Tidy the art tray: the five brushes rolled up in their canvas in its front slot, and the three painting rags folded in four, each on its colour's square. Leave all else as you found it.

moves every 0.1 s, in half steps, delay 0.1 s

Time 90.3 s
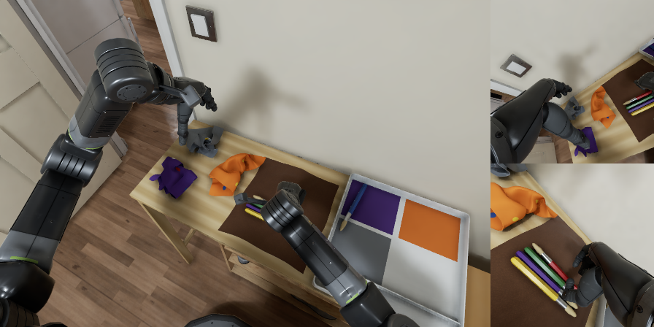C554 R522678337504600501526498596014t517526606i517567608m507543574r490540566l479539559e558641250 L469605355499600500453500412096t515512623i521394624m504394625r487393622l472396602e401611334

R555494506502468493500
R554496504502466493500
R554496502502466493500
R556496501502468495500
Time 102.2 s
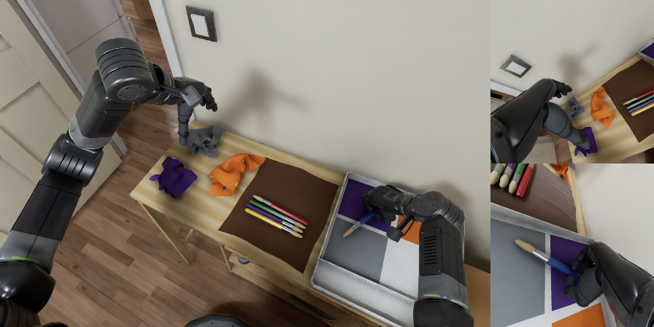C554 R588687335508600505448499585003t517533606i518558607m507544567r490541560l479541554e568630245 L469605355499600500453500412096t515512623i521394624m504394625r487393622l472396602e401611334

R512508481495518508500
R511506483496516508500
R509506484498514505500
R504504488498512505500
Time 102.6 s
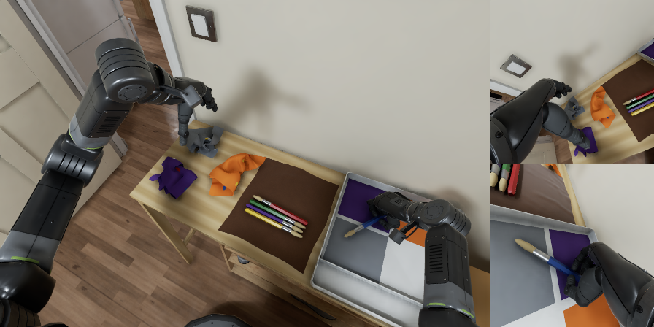C554 R591690332502600501459500591003t517533606i518558607m507544567r490541560l479541554e570632242 L469605355499600500453500412096t515512623i521394624m504394625r487393622l472396602e401611334

R503502490497508503500
R502500495499504503500
hold
hold
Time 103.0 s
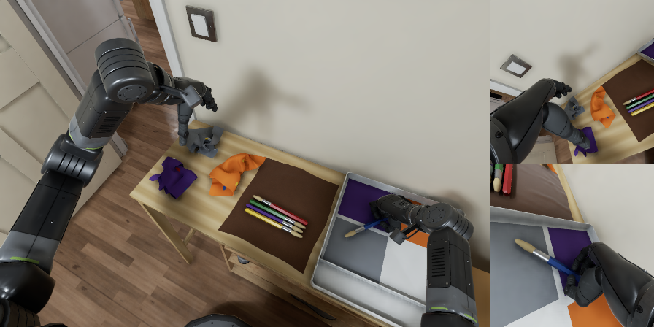C554 R592690330500600500464500593003t517533606i518558607m507544567r490541560l479541554e570632240 L469605355499600500453500412096t515512623i521394624m504394625r487393622l472396602e401611334

hold
Ri500499500
Ri500499500
Rt500499500i500501500
Rt500498500i500502500
Rt500497500i500503500
Rt500496500i500503500
Rt500495501i499507500m500499503r500500502l500500502
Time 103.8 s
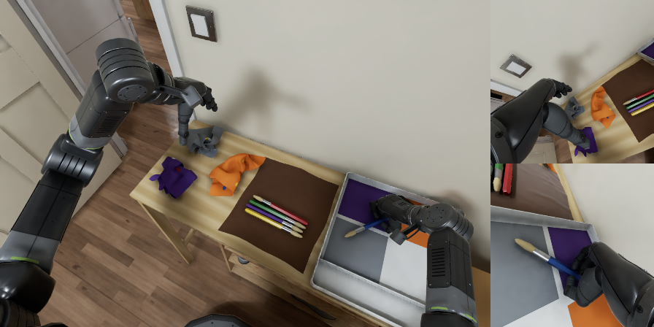C554 R592690330500600500464500593006t517531606i518560607m507544567r490541560l479541554e570632240 L469605355499600500453500412096t515512623i521394624m504394625r487393622l472396602e401611334

Rm500499505r500499503
Rm500499505r500498503
Rm500500504r500499503l500500502
hold
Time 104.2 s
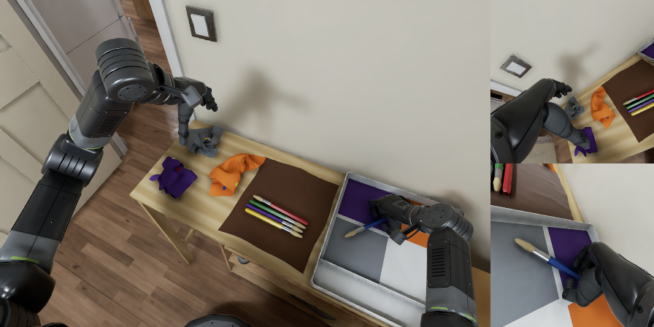C554 R592690330500600500464500593013t517527606i517567607m507543572r490540563l479541556e570632240 L469605355499600500453500412096t515512623i521394624m504394625r487393622l472396602e401611334

Rr500500502
R494496496r500500502l500499501
R487498494e508498487
R483500493l500499501
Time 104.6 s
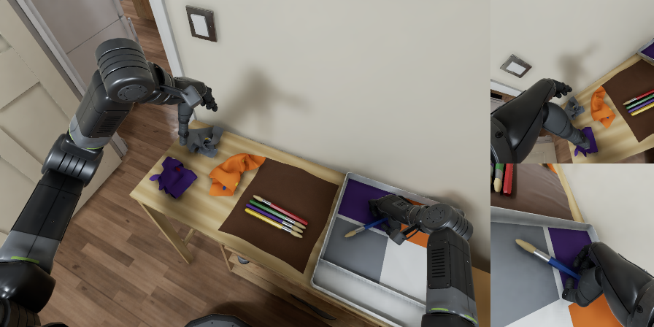C554 R591690330500600500464500593014t517527607i517567607m507543574r490540566l478540558e570632240 L469605355499600500453500412096t515512623i521394624m504394625r487393622l472396602e401611334

R483498493
R487498494l500500501
R492498496l501500501
hold
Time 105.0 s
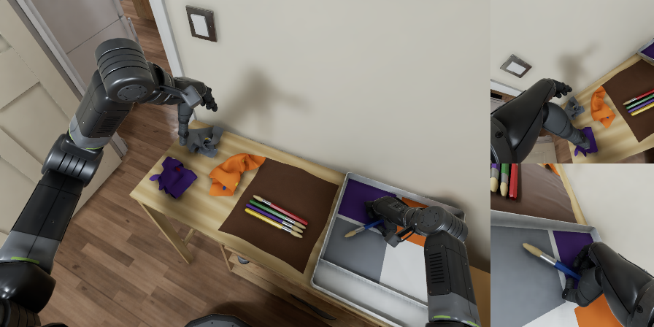C554 R588691329500600500464500593014t517527607i517567607m507543574r490540566l478539559e572633236 L469605354499600500453500412096t515512623i521394624m504394625r487393622l472396602e401611334

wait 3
R499500498
hold
R497500499
R497500499
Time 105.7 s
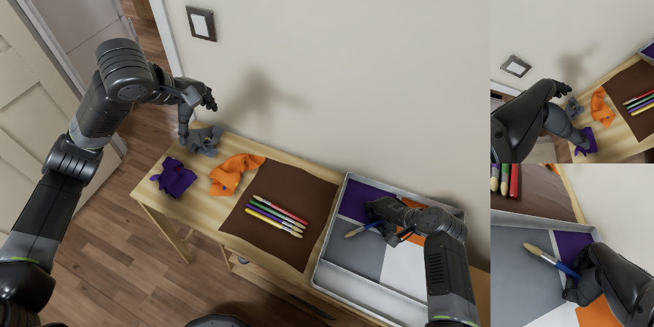C554 R588691329499600500464500593014t517527607i517567607m507543574r490540566l479539559e572633236 L469605355499600500453500412096t515512623i521394624m504394625r487393622l472396602e401611334

hold
Ri500500501
hold
Rt500503500i500498501
Rt500505500i500496501
Ri500495500
Ri500495500
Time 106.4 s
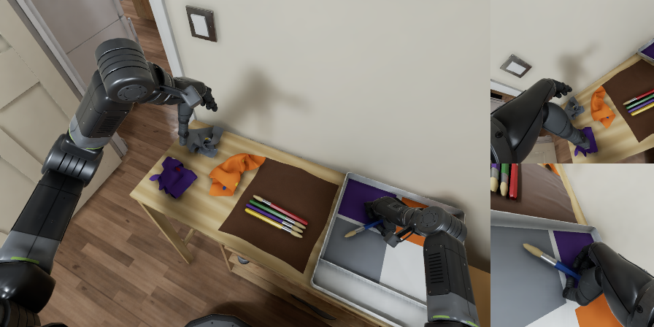C554 R588691329499600500464500593009t517530607i518564608m507543574r490540566l479539559e572633237 L469605355499600500453500412096t515512623i521394624m504394625r487393622l472396602e401611334

Rt500502500i500495500
Ri500496501
Ri500500501
Rt500500499i500499499r500501499
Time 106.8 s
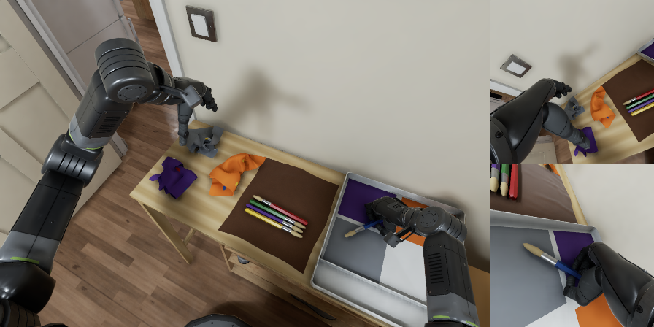C554 R588691329499600500464500593005t517532607i518560608m507543574r490540566l479539559e572633237 L469605355499600500453500412096t515512623i521394624m504394625r487393622l472396602e401611334

Rt501502498i501498498m500500497r500500497l500500497
hold
Rt500503499i500496499m500500497r500500497
Rm500500497r500500497l500500498
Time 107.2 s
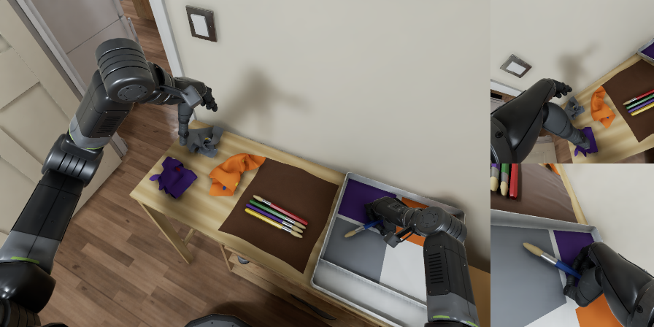C554 R588691329499600500464500593004t518533606i519560607m507544571r490540564l479540557e572633236 L469605355499600500453500412096t515512623i521394624m504394625r487393622l472396602e401611334

Ri500496500m500500497r500500497l500500498
R499500498m500500497r500500497l500501498
Rm500500497r500501497l500501498
hold
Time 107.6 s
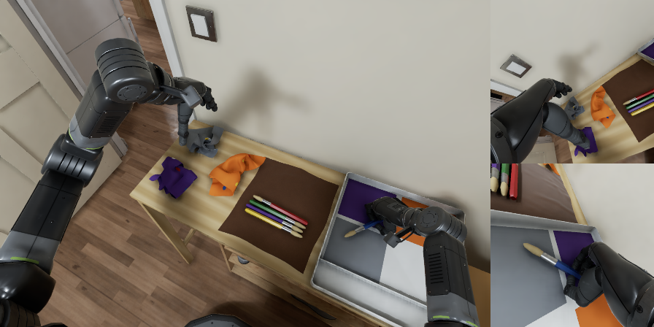C554 R588691329499600500464500593003t518533606i518559607m507544568r491540560l479540555e572633237 L469605355499600500453500412096t515512623i521394624m504394625r487393622l472396602e401611334

Rm500501498l500501498
R499500498m500501498r499501499
R499494498
R499486498
R499478498i501496498r500501499
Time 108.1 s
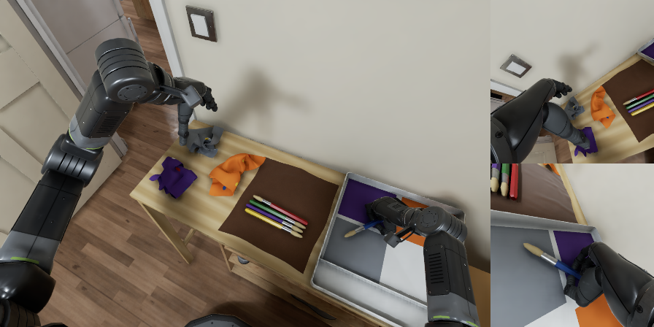C554 R588691329499600500464500593004t518533606i518559608m507545564r490541558l478541552e572633236 L469605355499600500453500412096t515512623i521394624m504394625r487393622l472396602e401611334

R497476499
R497478499
R499480498
R500480500
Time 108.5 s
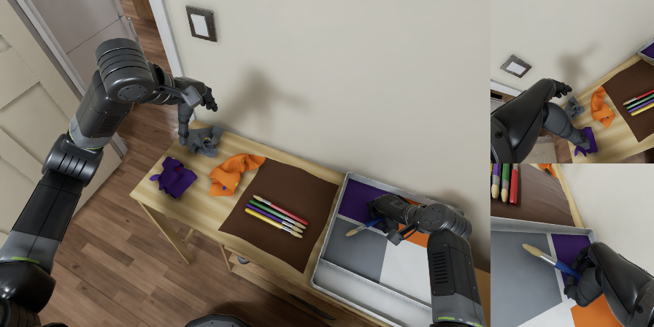C554 R588687329500600500464500593004t518533606i519559608m507545564r490542557l478541552e573631236 L469605354499600500453500412096t515512623i521394624m504394625r487393622l472396602e401611334

R498480501
R497478499
R497480497
R497480499
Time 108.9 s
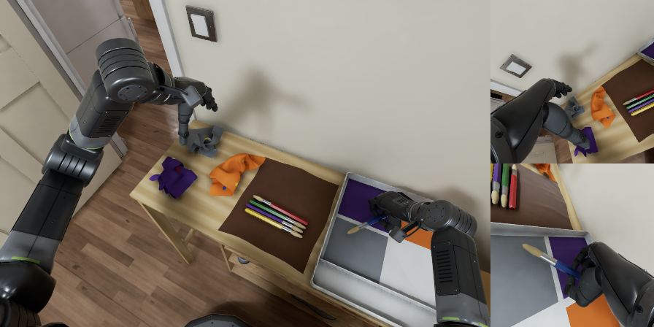C554 R588683329500600500464500593004t518533606i519559608m507545564r490542557l478541552e574630235 L470605355499600500453500412096t515512623i521394624m504394625r487393622l472396602e401611334

R498482501
R498488501
hold
Rt500503499i500496499
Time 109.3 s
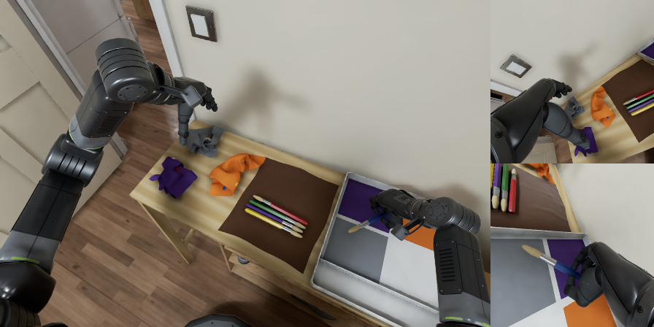C554 R588680329500600500464500593003t518533606i519558607m507545564r490542557l478541552e574629235 L469605355499600500453500412096t515512623i521394624m504394625r487393622l472396602e401611334

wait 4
R497496499
hold
hold
hold
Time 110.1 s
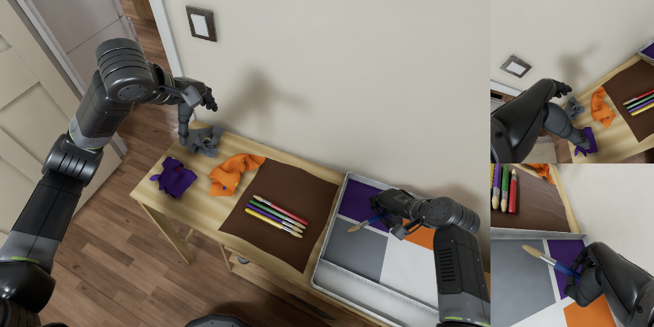C554 R588680329500600500464500593003t518533607i518558608m507545564r490542557l478541552e574629235 L469605355499600500453500412096t515512623i521394624m504394625r487393622l472396602e401611334

R485492499500506500500
R468484499502512499500
R451480501501518497500
R439480503499522498500
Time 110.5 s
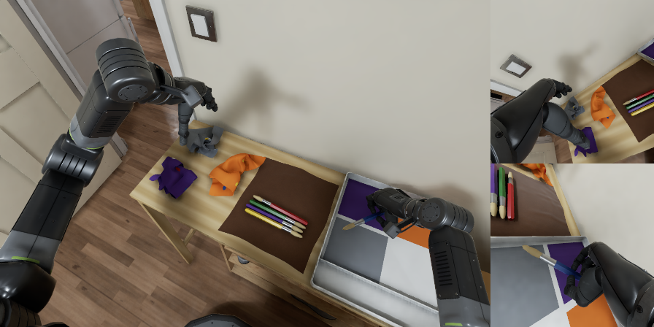C554 R584678330500600501469499595003t518533607i518558608m507545564r490542557l478541552e576629233 L470605355499600500453500412096t515512623i521394624m504394625r487393622l472396602e401611334

R433488503500524500500
R432496501501526502500e505496490
R430498500501526502500
R430496500500524500500
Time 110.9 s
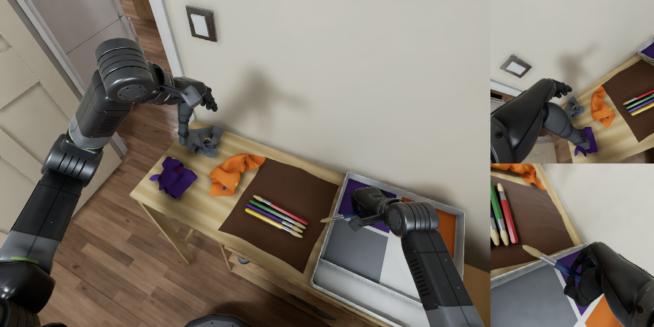C554 R570677330500600500487500599003t518533607i518558608m507545564r490542557l478541552e577628229 L469605355499600500453500412096t515512623i521394624m504394625r487393622l472396602e401611334

R430496500500524500500
R430496500500524500500
R430496500500524500500
R430498500498526501500
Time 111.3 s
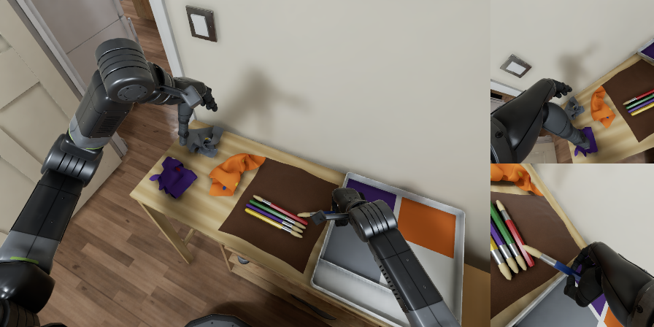C554 R555676330501600501505499600003t518533607i518558608m507545564r490542557l478541552e576630230 L469605355499600500453500412096t515512623i521394624m504394625r487393622l472396602e401611334

R430498500499526503500
R429498498500526500500
R432496499500524500500
R432496501500524500500
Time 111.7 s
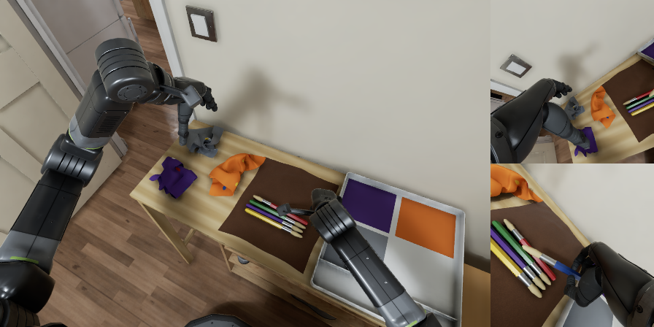C554 R540676330500600500524500597003t518533607i518558608m507545564r490542557l478541552e572633236 L469605355499600500453500412096t515512623i521394624m504394625r487393622l472396602e401611334

R432500501500524500500e468510546
R435504502500522500500
R439510507500520500500
R444522510500518500500
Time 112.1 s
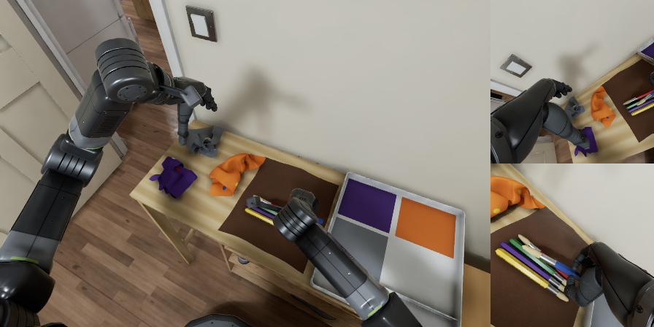C554 R525677331500600500541500591003t518533607i518558608m507545564r490542557l478541552e565636245 L469605355499600500453500412096t515512623i521394624m504394625r487393622l472396602e401611334

R459536510500512500500
R477544508499506498500
R491540503
R499528498
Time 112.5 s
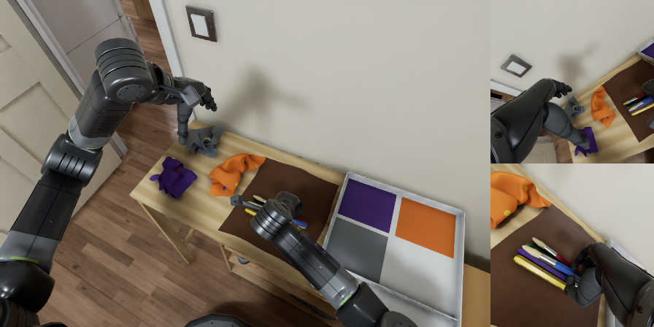C554 R518685333501600500548500588003t518533607i518558608m507545564r490542557l478541552e557641250 L469605355499600500453500412096t515512623i521394624m504394625r487393622l472396602e401611334

R501514496501500502500
hold
hold
hold
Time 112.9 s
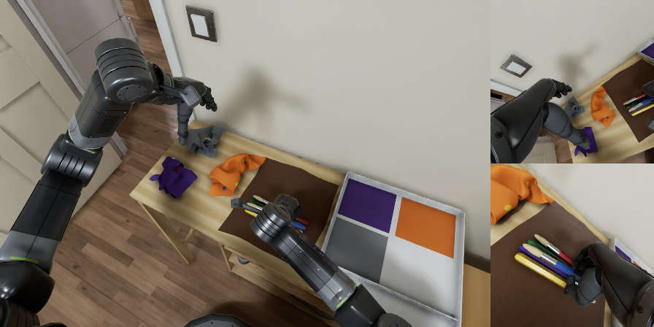C554 R518688333500600500548500588003t518533607i518558608m507545564r490542557l478541552e556643250 L469605355499600500453500412096t515512623i521394624m504394625r487393622l472396602e401611334

hold
Rt500502499i500498499
Rt500500501i500499500
Rt500499500i500501500
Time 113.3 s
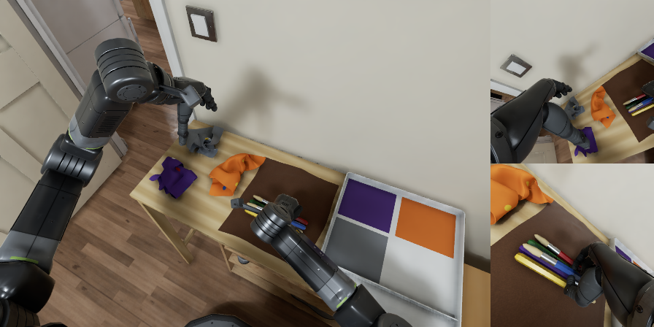C554 R518688333500600500548500588003t518533607i518558608m507545564r490542557l478541552e556643250 L469605355499600500453500412096t515512623i521394624m504394625r487393622l472396602e401611334

Rt500498500i500502500
Rt500497500i500503500
Rt500497500i500503500
Rt500494500i499507500m500499504r500499502l500499502
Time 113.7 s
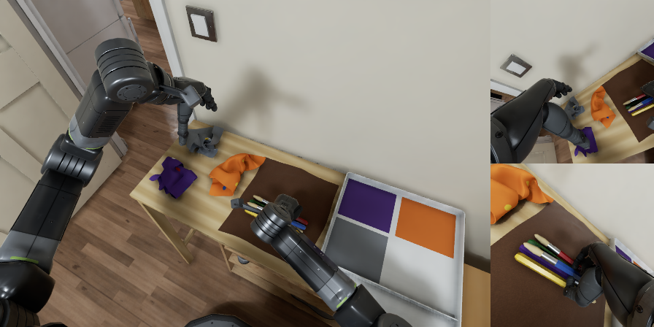C554 R518688333500600500548500588007t518530607i518561608m507545564r490542557l478541552e556643250 L469605355499600500453500412096t515512623i521394624m504394625r487393622l472396602e401611334

Rt500496500m500500506r500499504
Rm499499507l501498504
R499496498m499500506
Rr500500502l500500502
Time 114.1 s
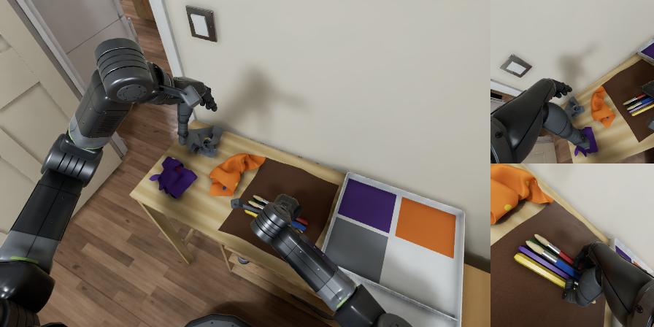C554 R518688333500600500548500588014t518526607i517567608m506544571r490541561l479540555e556643250 L469605355499600500453500412096t515512623i521394624m504394625r487393622l472396602e401611334

R499496496r500500502l500500502
Rm500500501r500500502
Rr500500502l500500502
Rr500500502l500500502
Rr500500502
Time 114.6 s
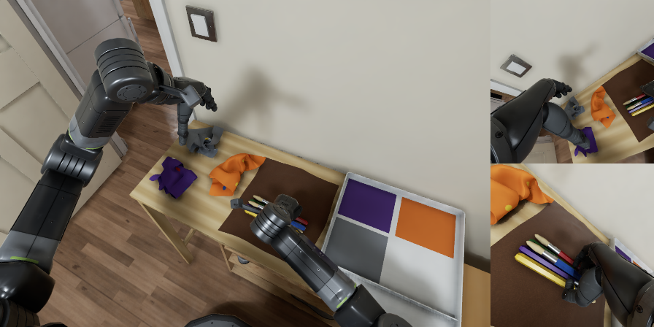C554 R518688333500600500548500588015t518526607i517567608m506543574r490541564l478539559e556643250 L469605355499600500453500412096t515512623i521394624m504394625r487393622l472396602e401611334

hold
Rr500499501
hold
R501498497
hold
R501498497
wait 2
R501484497
R501470497e506482506
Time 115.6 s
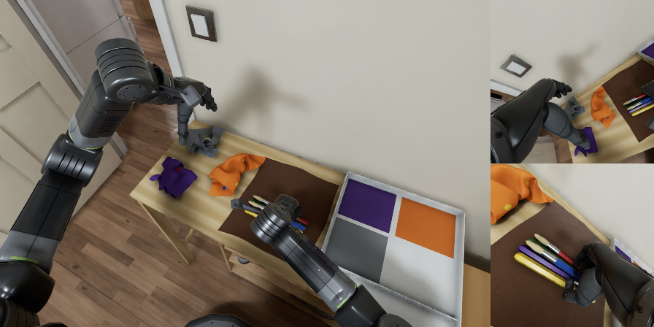C554 R518688333500600500548500588015t518526607i517567608m506543574r490540566l478539559e556643250 L469605355499600500453500412096t515512623i521394624m504394625r487393622l472396602e401611334

R495458493
R488456483
R478466470
R470478458
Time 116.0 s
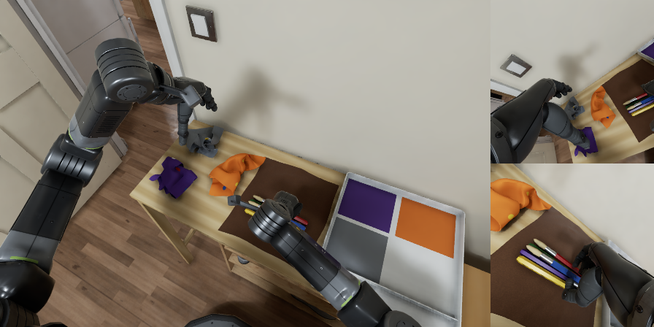C554 R516680331500600500548500588015t518526607i517567608m506543574r490540566l478539559e558640251 L469605355499600500453500412096t515512623i521394624m504394625r487393622l472396602e401611334

R466490453
R466492453
R467492457500498500500
R469494462e498502501
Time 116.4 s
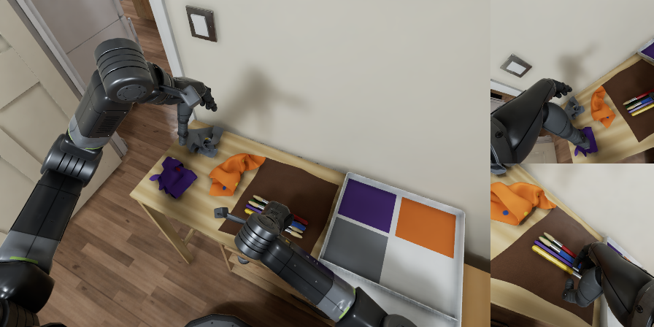C554 R509677321500600500548499588015t518526607i517567608m506543574r490540566l478539559e558642249 L469605355499600500453500412096t515512623i521394624m504394625r487393622l472396602e401611334

R477494472
R484494480
hold
hold
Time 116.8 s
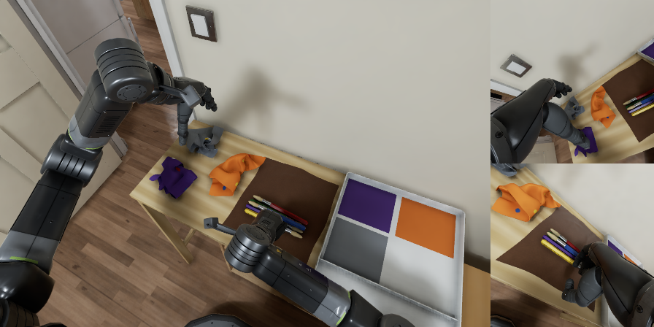C554 R504676316500600501547499588015t518526607i517567608m506543574r490540566l478539559e557642249 L469605355499600500453500412096t515512623i521394624m504394625r487393622l472396602e401611334

hold
R499498498t500500501i500501502
Rt500494508i498509510
Rt500481516i497523516
Rt499470515i498531513
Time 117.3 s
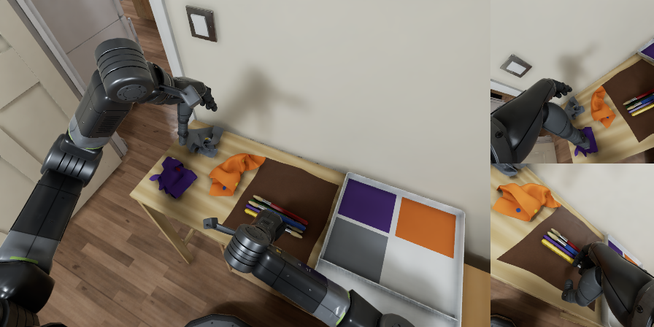C554 R504677316500600500547500588021t518523612i516573615m506544574r490540566l478539559e557643250 L469605355499600500453500412096t515512623i521394624m504394625r487393622l472396602e401611334

R501498497t500471508i500524506
Rt499480501
Rt498491499i501506499
Rt498496499
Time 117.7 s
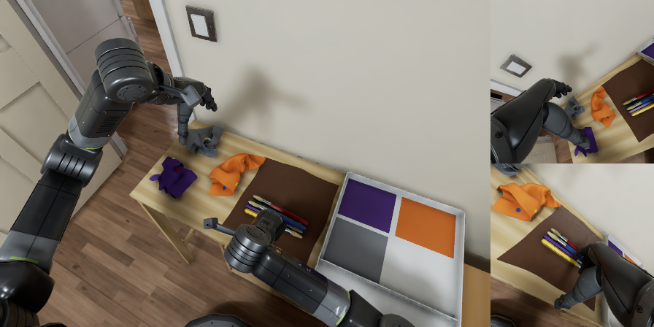C554 R504677316500600500547500588068t517490624i515602625m506544574r490540566l478539559e557643249 L469605355499600500453500412096t515512623i521394624m504394625r487393622l472396602e401611334

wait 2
R499504496502500499500t500505501i500494501
R498512494t500511501i500489501
R498520494504500499500t500512501i500488501
R498526494t500513500
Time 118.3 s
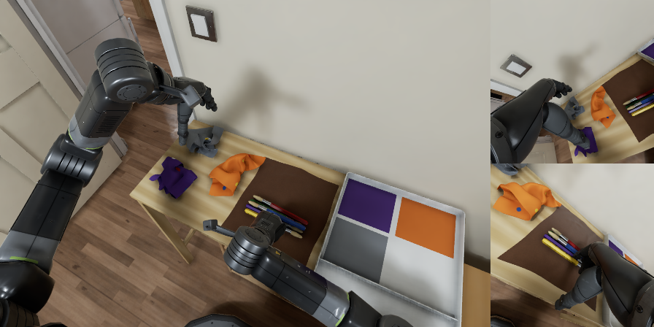C554 R504678316501600501547499588062t516493624i515597626m506544574r490540566l478539559e557643249 L469605355499600500453500412096t515512623i521394624m504394625r487393622l472396602e401611334

R497526492504500499500t499512500i499492499
R497520492504500499500t499513500i499490499
R497514492t500513500i500490500
R500510494502500499500t500511500i500488500
